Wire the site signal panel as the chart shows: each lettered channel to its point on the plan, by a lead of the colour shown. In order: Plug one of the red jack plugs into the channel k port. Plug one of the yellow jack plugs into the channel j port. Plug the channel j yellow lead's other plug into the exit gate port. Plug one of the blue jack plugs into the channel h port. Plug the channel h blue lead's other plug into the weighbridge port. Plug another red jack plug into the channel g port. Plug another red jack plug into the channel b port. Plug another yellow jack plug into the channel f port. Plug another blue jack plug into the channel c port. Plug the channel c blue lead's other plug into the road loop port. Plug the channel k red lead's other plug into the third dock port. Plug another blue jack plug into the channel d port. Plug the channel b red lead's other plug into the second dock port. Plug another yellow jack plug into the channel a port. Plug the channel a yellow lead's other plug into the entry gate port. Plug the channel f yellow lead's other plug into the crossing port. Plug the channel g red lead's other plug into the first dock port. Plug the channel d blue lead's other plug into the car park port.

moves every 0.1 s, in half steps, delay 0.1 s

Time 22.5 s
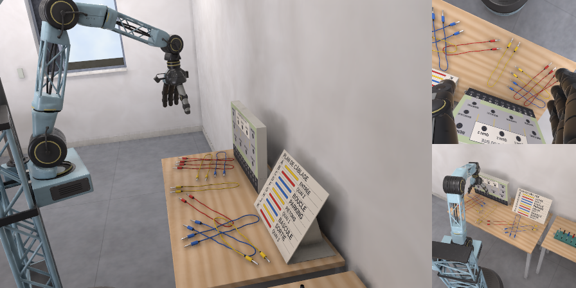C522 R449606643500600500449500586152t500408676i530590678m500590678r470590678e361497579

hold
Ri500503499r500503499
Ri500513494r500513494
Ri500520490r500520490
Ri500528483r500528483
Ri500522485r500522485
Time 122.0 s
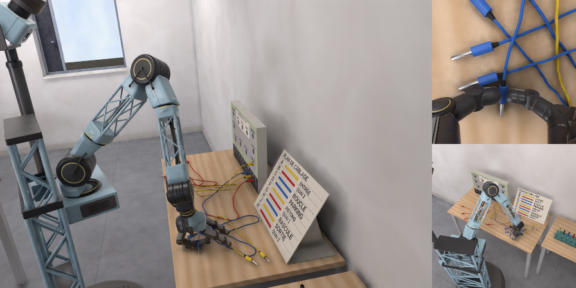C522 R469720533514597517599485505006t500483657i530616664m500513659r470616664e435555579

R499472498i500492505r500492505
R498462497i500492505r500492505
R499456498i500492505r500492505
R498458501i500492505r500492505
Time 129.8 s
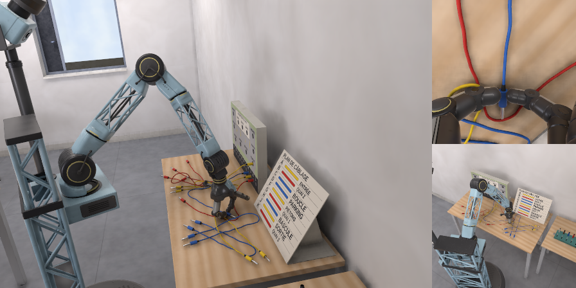C522 R497720587510599511564485575006t500483657i530621660m500513660r470623659e430558610

R500488500t500504498i500499500r500494505
R500474500m500492496r500493506
R502460499t500505498i500503498m500491496
R503454500
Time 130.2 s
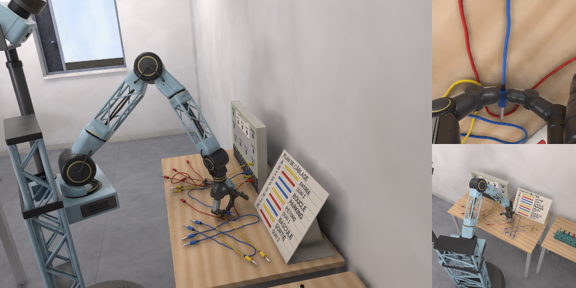C522 R497717587510599512564484575006t500483658i530613666m500512660r470616664e429557610

R502458499t500506497i500503498m500490495r500498501
R502472499t500507496m500489494
Rt500508496i500499500m500488493r500498501
Ri500499501m500487493r500495503
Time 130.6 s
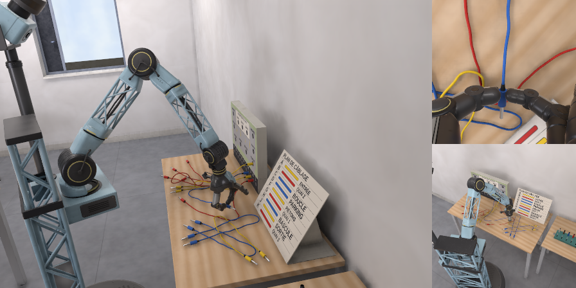C522 R498710587510599512564484575006t500483658i530616664m500512661r470613666e424552610

Rt500509495i500498501m500487492r500494504
Ri500495503m500486492r500494504
Ri500497502m500485491r500495503
hold
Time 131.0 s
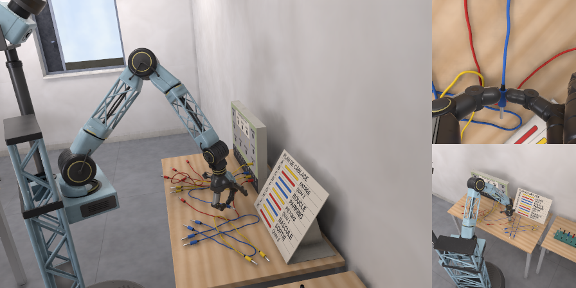C522 R498710587510599512564484575006t500483658i530609670m500512661r470607670e424552610

Rt500510494m500484490r500496502
Rt500511494i500504497m500483490
Ri500503498m500482489r500497502
Rt500512493r500497502
Ri500502498m500481488r500496502
R499494506500496500500
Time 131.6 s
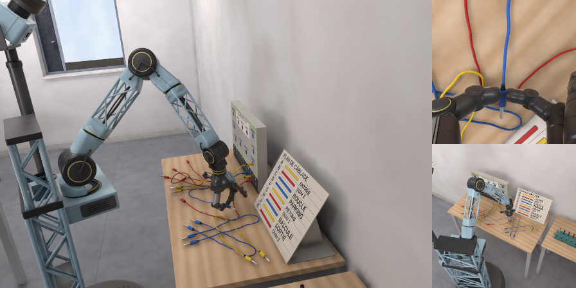C522 R498710587510599512564484575005t500483658i530610669m500512661r470601673e424552610

R501482514499492498500t500513492i500500499m500479486r500497501
R505464532496482495500i500502499r500497501e469484519
R511444550493472495500
R513430566492466493500r500498501
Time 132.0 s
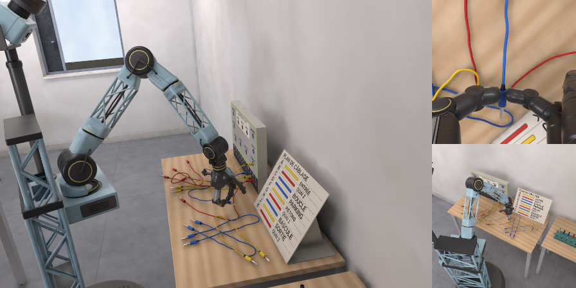C522 R498705591511599511557484581005t500483658i530605672m500512661r470597675e421550611

R518426572492464493500
R521430575494462492500
R522436577495462491500
R522442577495462491500e463484514
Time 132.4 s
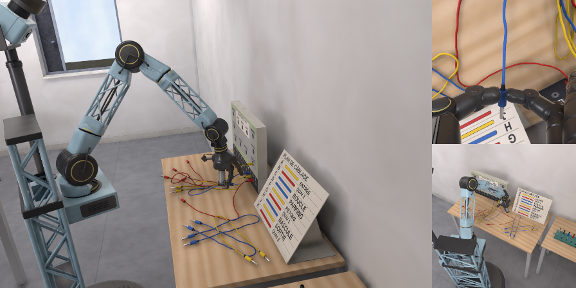C522 R503690606514599509533487593005t500483658i530608671m500512661r470596676e410545616

R525448574495462491500e471490515
R528454577497462490500e479494512
R527456580497464490500e482492506
R525456580499464488500e487494505
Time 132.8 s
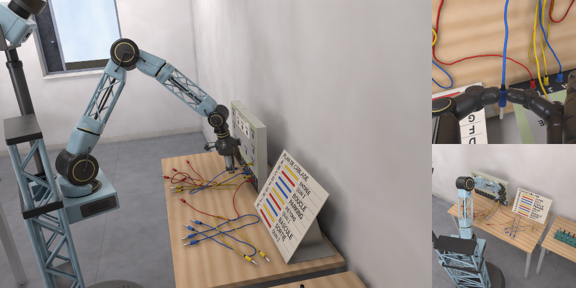C522 R508680621518598511506488599005t500483658i530608670m500512661r470596676e404542618

R527462580500466490500
R532474567501472492500
R534488547501482494500
R533498525500492497500
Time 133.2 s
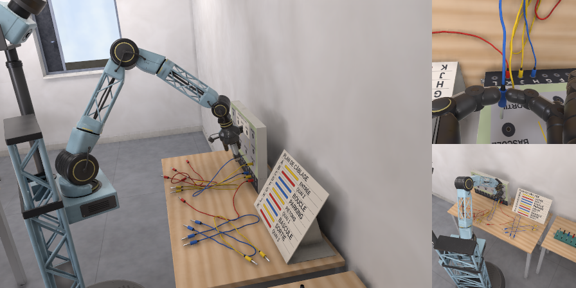C522 R514673636521597514483490598005t500483658i530608670m500512661r470596676e403542620

R527502512
R518502504
R506500501502500499500
hold
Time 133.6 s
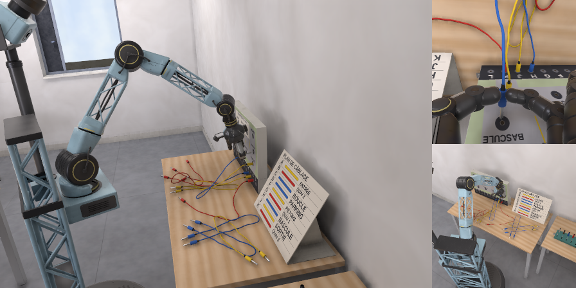C522 R519673639521597514481490598005t500483658i530608670m500512661r470596676e406545621

hold
R500500500
R503500500
R504498502
R507496502
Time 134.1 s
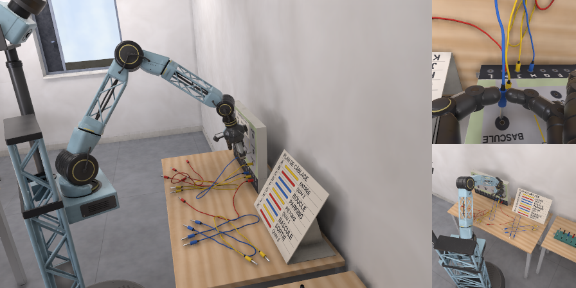C522 R519673639522596515481489598005t500483658i530608670m500512661r470596676e406545621

R508494504
R509494505
R510498503
R510500503
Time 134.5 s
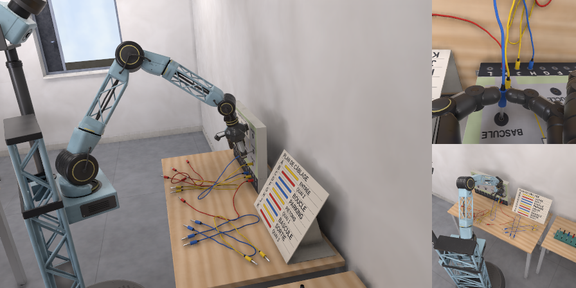C522 R521672640522596515481489598005t500483658i530608670m500512661r470596676e407545621

R511498501
R510494503500498497500
R506490501
R503486500500498497500
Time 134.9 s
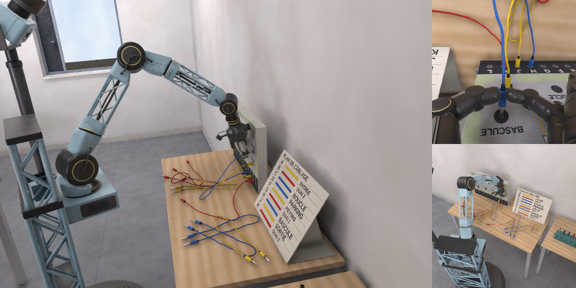C522 R523672640522596515481489598005t500483658i530608670m500512661r470596676e408546622

R504484499500498497500
R504486499502498496500
R503488498501496494500
R504492499501496494500
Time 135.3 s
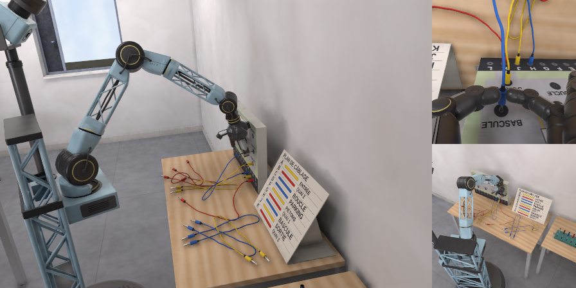C522 R523670640523596515480489597005t500483659i530608670m500512661r470596676e407545620

R507496502501494494500
R510498503502494493500
R512500503502494493500
R510498503501494494500
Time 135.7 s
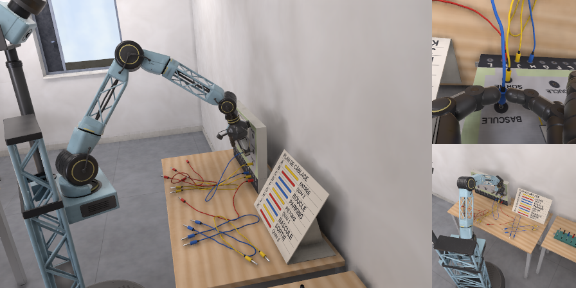C522 R524669640526595517476490597006t500483659i530608670m500512661r470596676e407544619

hold
hold
hold
R504500502500500500500t500511493i500500499m500484490r500499500
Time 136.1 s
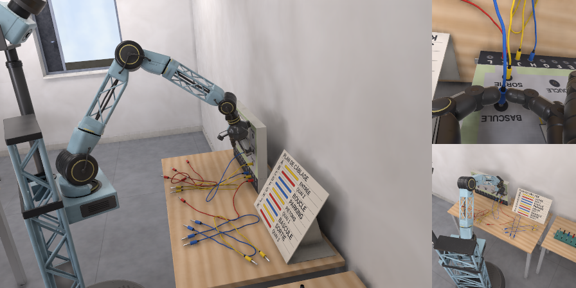C522 R525669640528594517474490596006t500483659i530608670m500512661r470596676e408544618

Rt500504498m500494497
Rt500499500i500501500m500500501r500501500
R501500502m500501500r500501500
Rt500499500
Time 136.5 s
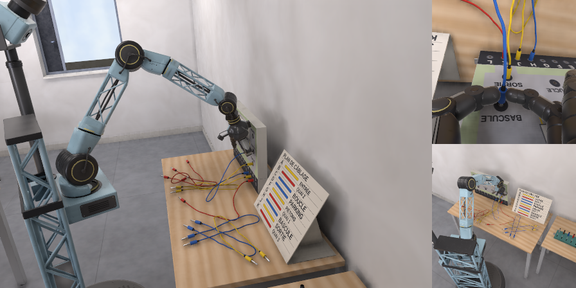C522 R526669640528594517474490596007t500482659i530605672m500512661r470596676e408544618

R497502500500498497500t500498500m500502500
R492502499502496496500t500497500i500500501m500503500
R485502497502494493500t500503498i500516487m500496498r500528482e487488490
R485504497502492493500t500509495i500511491m500487493r500523486
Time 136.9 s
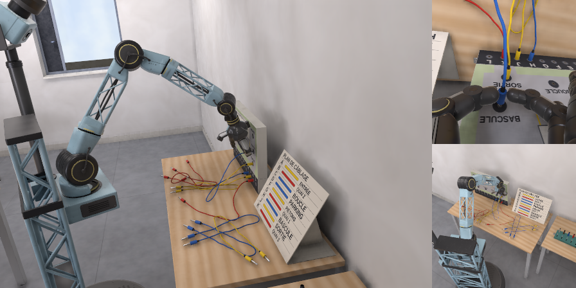C522 R525670640529594519472490595011t500480659i530609670m500514661r470597675e407544618

R487506500502492493500t500514493i500507495m500480489r500511493
R493510501503492495500t500515492i500499500m500480487r500494504
R496508501502494496500i500497502
R498508501500496497500t500514492i500494504r500492505
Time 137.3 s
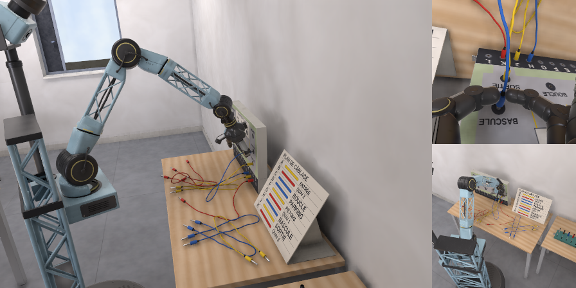C522 R523670640533592522466490594006t500482658i530614666m500512660r470612667e406541614

R502506503i500492505r500492505
R509506505i500492505r500492505
R518506506i500492505r500492505
R523504507i500493504m500480488r500493504
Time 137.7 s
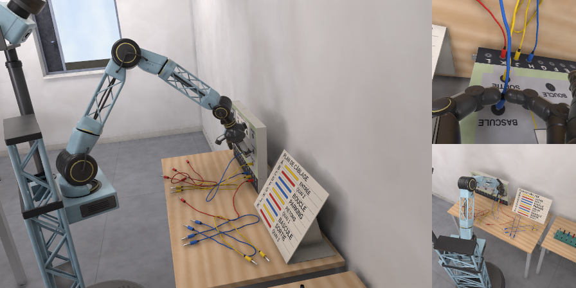C522 R524671640534592522465490593003t500484657i530606671m500510659r470603672e406541614

R526496507
R527498509
R523496507m500481488r500499500
R519498505t500509495i500505497m500487492r500507496
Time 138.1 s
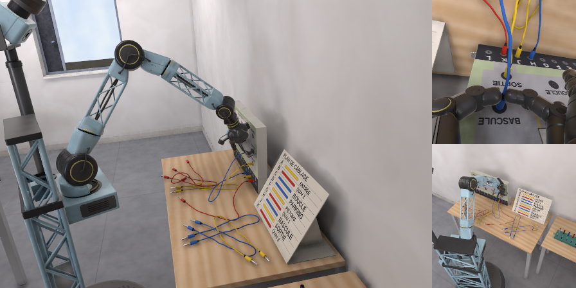C522 R527671640533592522466490593003t500484657i530600674m500510659r470598675e408543615

Rt500503499i500515491m500497498r500516490
R519498505t500499501i500520486m500504501r500516490
Rt500498501i500518486m500505501r500516489
Rt500498501m500504501r500513490
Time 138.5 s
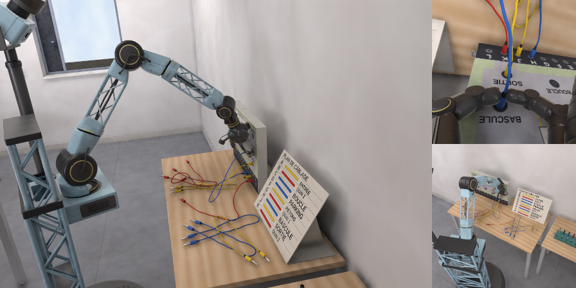C522 R528671640534591522465490593007t500483658i530616664m500514659r470612667e409544615

R504504502i500510492m500502501r500511492
R490502500
R480502498
R483500498i500503497m500499500
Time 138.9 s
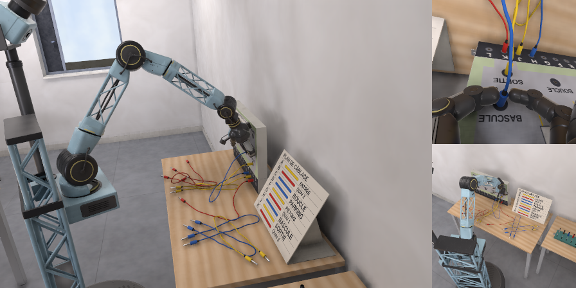C522 R528671641534592522465490593012t500481658i530623658m500517661r470624657e410544615

R492500499
Rt500501500
Rt500502500i500503497
Rt500499500m500502500
R498498501t500498500
R496494501t500497499
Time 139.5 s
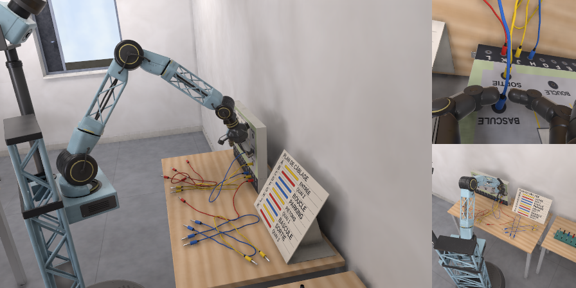C522 R526671640534592522465490593011t500482658i530622659m500516661r470625657e408543614

R489484499501498502500
R479472499501496502500
R461460502500486503500
R441456513498474504500e457470478
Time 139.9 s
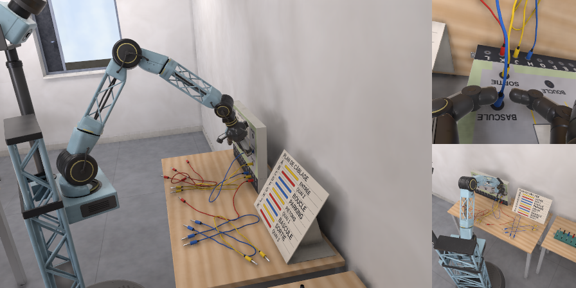C522 R524668640533592523464490593016t500479658i530622659m500518661r470625657e406541613

R424464524498460507500
R412476536495448509500t500501500
R401492545493440511500
R397504550493438511500
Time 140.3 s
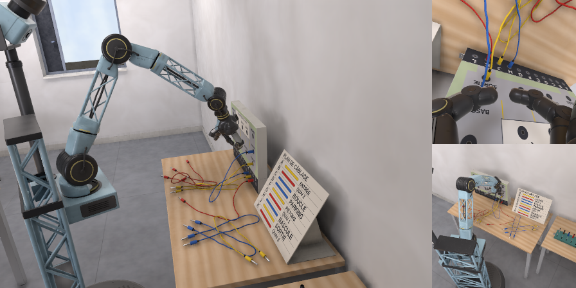C522 R510661645523593528442490581016t500479657i530622659m500518661r470625657e398535607

R397518547493438511500
R402528541493438511500e493500508
R406540538492440509500
R410548540491442507500
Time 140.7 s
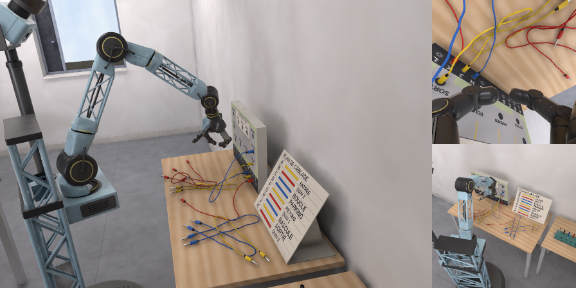C522 R489664655505595529414489549015t500480657i530622659m500518661r470625657e394533605

R410552540489442506500
R410552540489442506500
R402552541490442503500
R401552542490442503500
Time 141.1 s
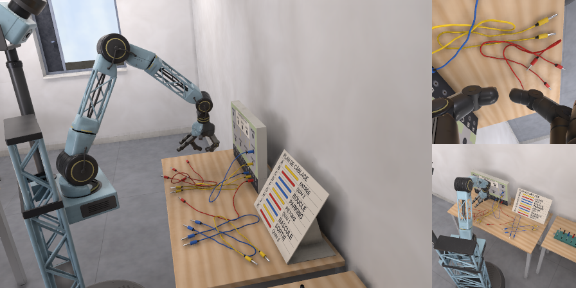C522 R470674663490597521401488511015t500480657i530622659m500518661r470625657e395535610

R401546542488440501500e501508524
R405542544488440501500e511510511
R405538547489440499500e519510505
R403538548490442497500e523514507
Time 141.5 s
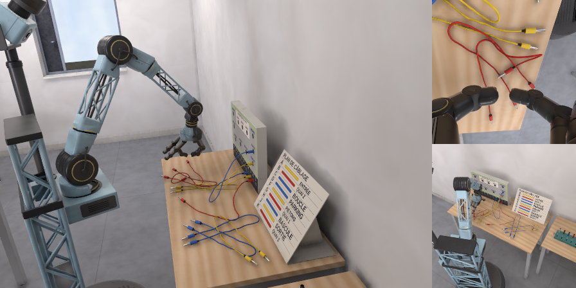C522 R450684672483598508406486470015t500480657i530622659m500518661r470625657e395536614

R400538548490442497500e524514511
R404540543492442496500e526520517
R411546539493446495500e532526521
R421554532493454495500e538532526
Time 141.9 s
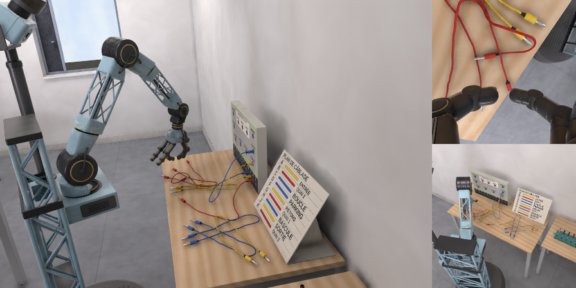C522 R430692681486599494426485435015t500480657i530622659m500518661r470625657e400539617

R440560524495466497500e533534535
R461558515498478497500
R482548506499488498500
R493534501
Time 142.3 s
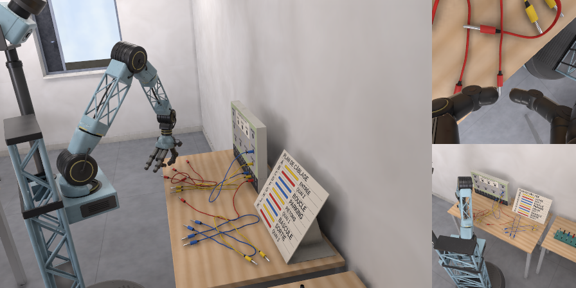C522 R418704686491599487445484418015t500480657i530622659m500518661r470625657e406546624

R502518499
hold
R500500500
hold
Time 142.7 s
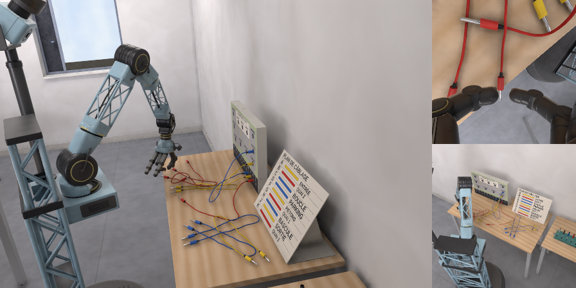C522 R417708687492599486446484417015t500480657i530622659m500518661r470625657e408549627

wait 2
R502516499
R502532496
R500548497
R498552497
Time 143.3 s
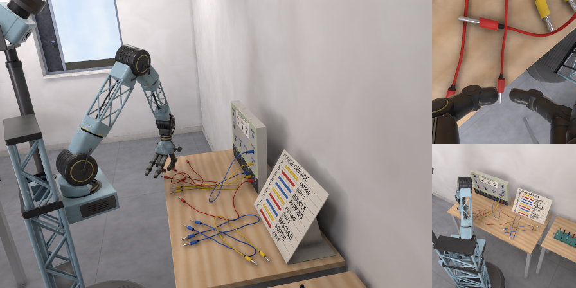C522 R417711686492599486446484417015t500480657i530622659m500518661r470625657e409550628

R498544497
R499530498t500501500i500502498m500498499
R500514500t500505500m500494499
hold
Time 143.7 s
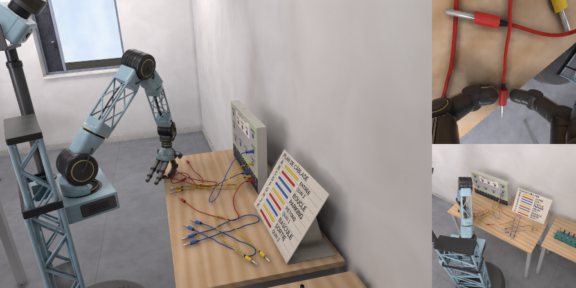C522 R417720686491599486446484417015t500480657i530622659m500518660r470625657e412555633

R501500502m500495500
Rt500500499m500497499
Rt500501499i500501499m500495497r500496503
Rt500502499i500500499m500494497r500495505
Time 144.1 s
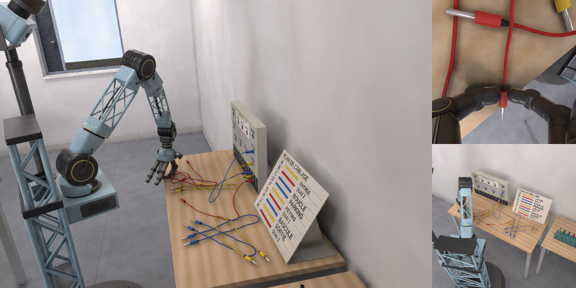C522 R417721686492599487446484417008t500483658i530621660m500514661r470625657e412556633

R500494500i500499500r500494505
R500484500r500495504
R500470500t500503499i500502498
R500460500t500504498m500495498r500497502
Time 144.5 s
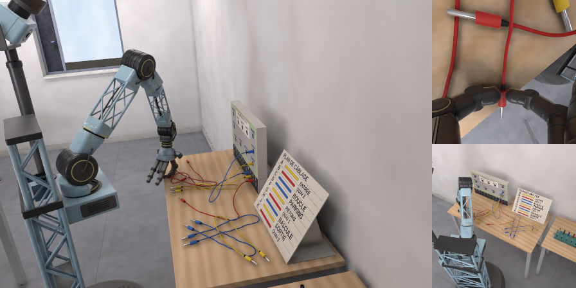C522 R417719686492599487446484417006t500483658i530616665m500512659r470618662e412555632

R500454500i500504497r500497502
R499456498t500505498i500503497m500493497r500497503
R500472500t500505497i500503498r500497503
R500490500t500506497m500492496r500496503
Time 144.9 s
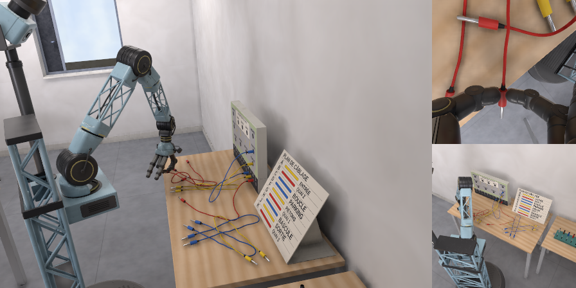C522 R417711686492599487446484417006t500483658i530617664m500512660r470615665e409550627

Ri500496503m500491495r500501499
Rt500507497i500497503m500490495
R502498499501502502500t500508496i500497502m500489494r500499500
R512494499501510502500
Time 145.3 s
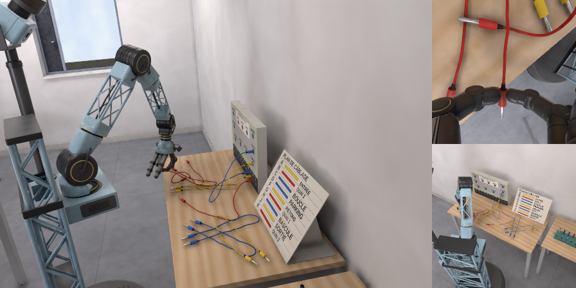C522 R417710686492599487446484417006t500483658i530615665m500512660r470614665e409549627

R526486497503520500500t500508495m500487493r500495503
R549476495504536499500t500509495m500486493r500494504e500488477
R571468493504550499500
R587464491504562499500t500510494i500504497m500485491r500494503
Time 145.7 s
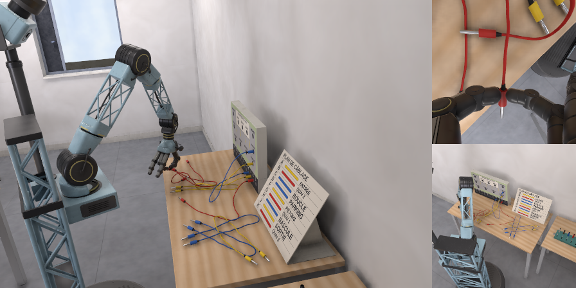C522 R422707686490599490435486425006t500484658i530609669m500513660r470610668e409548624

R595462489506570498500
R601464489506576498500t500511493i500503498m500484490r500496502
R603466493508578497500
R606474493506578495500t500512493i500502499m500482489r500497502
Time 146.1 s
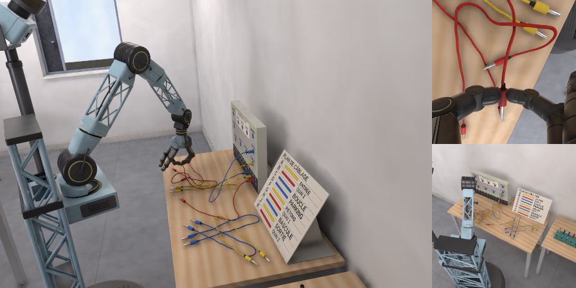C522 R441699684488599499407489464005t500484658i530609669m500512660r470603672e411545616

R604480490506580495500
R605490489505580493500t500513492i500499501m500481488r500496502e501504504
R608498489505580493500e504508515
R607508490504578492500i500498501m500479487r500496502
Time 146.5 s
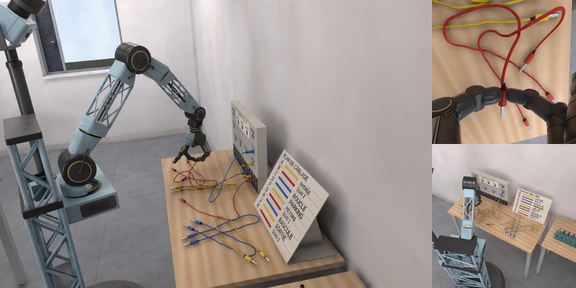C522 R462695682493599508402492520005t500484658i530611668m500512660r470600674e412546614

R608518492503578490500
R604532490501576489500i500499500r500497502
R598542492501574489500
R591550492500572490500
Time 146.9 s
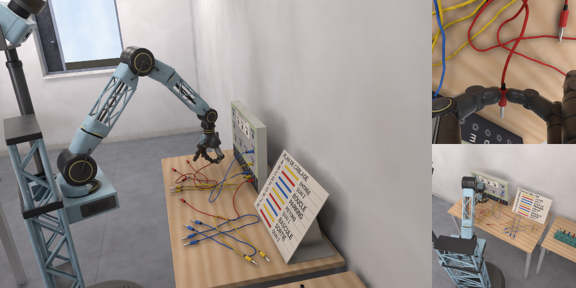C522 R485699680504599511428495569005t500484658i530604673m500512660r470597675e415550621

R586552493500566490500
R576550494498556491500
R569542494498544491500
R557532498498528494500e512544544
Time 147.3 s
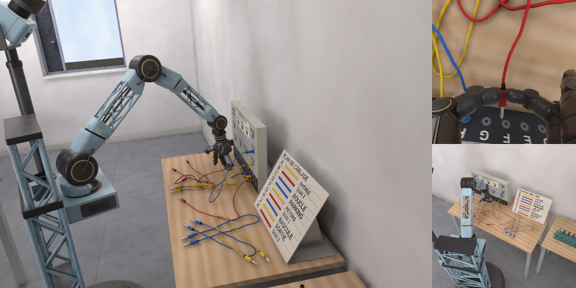C522 R503708678514599506467499594005t500484658i530602674m500512661r470595676e420561632

R542522502499514496500
R525512503
R516506500
hold
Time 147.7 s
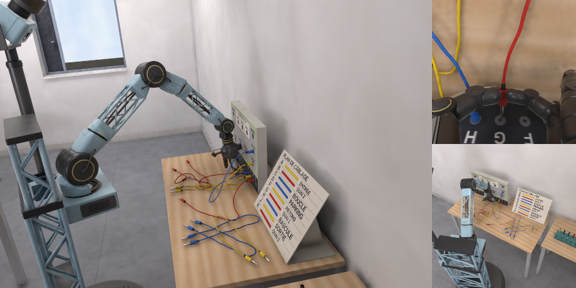C522 R512713677517599503481500598005t500484658i530602674m500512661r470595676e423568638

hold
hold
hold
R500500500
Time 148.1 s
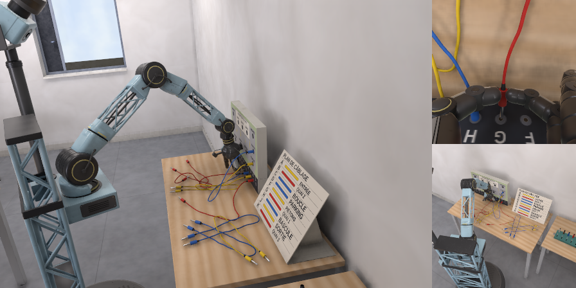C522 R513714677517598503481500598005t500484658i530602674m500512661r470595676e423569638

hold
hold
R503500500500502500500
R504500499
R507500499
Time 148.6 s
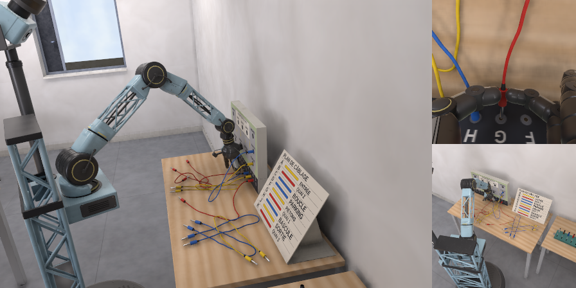C522 R513714677517598503481500598005t500484658i530602674m500512661r470595676e423569638

R510500500
R510498500
R507494499500498497500
R507490499
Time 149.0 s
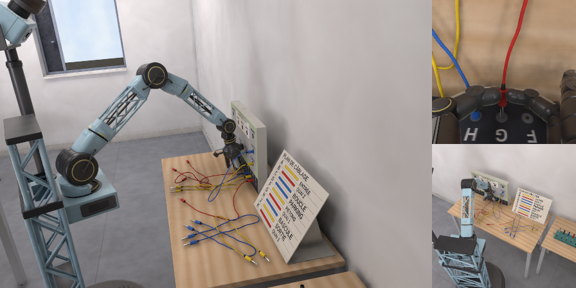C522 R515714677517598503482500598005t500484658i530602674m500512661r470595676e424569638

R506488498502496496500
R507488499502496496500
R507488499502494496500t500514492m500478486r500499500
R508492504501494494500
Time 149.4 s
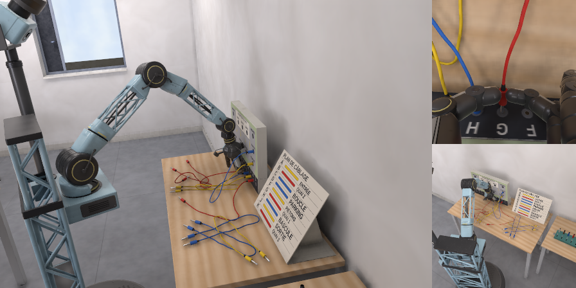C522 R516712677519598504479500598005t500484658i530602674m500512661r470595676e423568637

R510498503501492494500
R510500503501492494500
R510500503501494494500
R507500502502496496500
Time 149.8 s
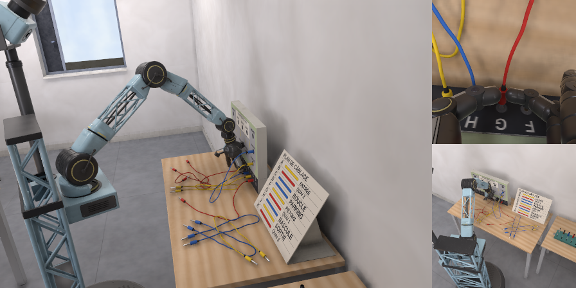C522 R518711678522597505475500597005t500484659i530602674m500512661r470594676e424568636

hold
hold
hold
R502500499500500500500t500510494i500504497m500484491
R500500497t500503498i500502499m500495497
